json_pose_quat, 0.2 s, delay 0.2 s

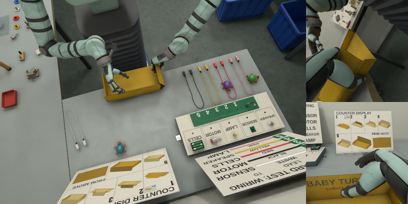R 437 -2 125, 38 62 -69, 88 -46 8, 63, tips 13 2 105, 18 76 106, 3 80 104. L 356 165 17, 25 -24 -94, 7 97 -23, 0, tips 14 -27 103, 17 -36 102, 4 -36 103. Base. Camera 816 71 853, -33 4 -94, 27 96 -6
{"right": {"position": [0.437, -0.002, 0.125], "rotation": [0.173, -0.778, -0.489, -0.355], "gripper": 0.063, "thumb": [0.013, 0.002, 0.105], "index": [0.018, 0.076, 0.106], "middle": [0.003, 0.080, 0.104]}, "left": {"position": [0.356, 0.165, 0.017], "rotation": [0.131, 0.020, 0.984, -0.118], "gripper": 0.000, "thumb": [0.014, -0.027, 0.103], "index": [0.017, -0.036, 0.102], "middle": [0.004, -0.036, 0.103]}, "base": [0.000, 0.000, 0.000]}

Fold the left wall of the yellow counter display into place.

{"right": {"position": [0.415, 0.007, 0.116], "rotation": [0.124, -0.838, -0.368, -0.383], "gripper": 0.081, "thumb": [0.012, -0.010, 0.103], "index": [0.018, 0.089, 0.104], "middle": [0.003, 0.090, 0.105]}, "left": {"position": [0.356, 0.165, 0.015], "rotation": [0.127, 0.019, 0.985, -0.117], "thumb": [0.018, -0.060, 0.084], "index": [0.015, -0.019, 0.091], "middle": [0.005, -0.024, 0.095]}}
